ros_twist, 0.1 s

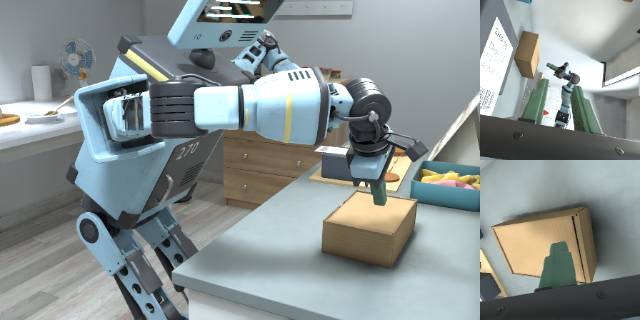R 645 -218 139, 11 41 -90, -7 -90 -42, 0. L 406 336 174, 63 -78 0, 0 0 100, 30. Base. Camera 780 -1100 447, -42 87 -27, 90 44 1

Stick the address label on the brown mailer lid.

right_twist: {linear: {x: 0.000, y: 0.000, z: 0.000}, angular: {x: 0.00, y: 0.00, z: 0.00}}
right_gripper: {position: 0.004}
left_twist: {linear: {x: -0.106, y: 0.074, z: -0.048}, angular: {x: 0.00, y: 0.00, z: 0.00}}
left_gripper: {position: 0.030}
cmd_vel: {linear: {x: 0.000, y: 0.000}, angular: {z: 0.00}}
